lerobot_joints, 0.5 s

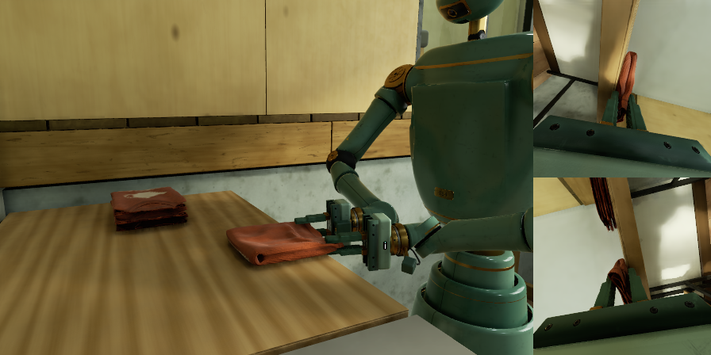R joints 50 14 -94 87 -5 -118 55, 537 -75 812, 96 -26 -5, -5 1 -100, 23. L joints 49 32 -91 99 -40 -66 40, 536 61 815, 94 -34 -5, 6 0 100, 14. Torso joints 280. Base. Camera 954 703 1111, -38 -90 -19, -92 39 -1
{"right_j1.pos": 49.9, "right_j2.pos": 13.8, "right_j3.pos": -93.8, "right_j4.pos": 87.2, "right_j5.pos": -4.5, "right_j6.pos": -118.1, "right_j7.pos": 54.9, "right_grip.pos": 21, "left_j1.pos": 48.5, "left_j2.pos": 32.4, "left_j3.pos": -91.0, "left_j4.pos": 98.8, "left_j5.pos": -40.2, "left_j6.pos": -66.3, "left_j7.pos": 40.1, "left_grip.pos": 13, "t1.pos": 279.9, "forward.pos": 0.0, "left.pos": 0.0, "turn_left.pos": 0.0}

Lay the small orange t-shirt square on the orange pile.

{"right_j1.pos": 50.6, "right_j2.pos": 13.7, "right_j3.pos": -94.9, "right_j4.pos": 86.7, "right_j5.pos": -3.5, "right_j6.pos": -118.7, "right_j7.pos": 56.2, "right_grip.pos": 14, "left_j1.pos": 48.4, "left_j2.pos": 32.1, "left_j3.pos": -91.0, "left_j4.pos": 98.1, "left_j5.pos": -40.6, "left_j6.pos": -66.1, "left_j7.pos": 40.6, "left_grip.pos": 7, "t1.pos": 279.2, "forward.pos": 0.1, "left.pos": 0.0, "turn_left.pos": 0.0}
